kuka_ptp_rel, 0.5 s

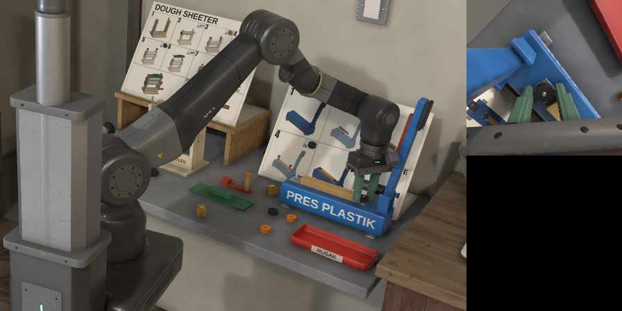R joints 40 61 53 0 67 97, 526 -474 81, 0 0 -100, -68 73 1, 32. Torso joints 461. Base. Camera -1113 -568 866, 88 24 -40, 30 -95 10

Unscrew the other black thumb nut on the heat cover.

PTP_REL {A1 0.09, A2 -0.05, A3 0.07, A4 0.21, A5 -0.16, A6 -26.63}
GRIP(13.3)
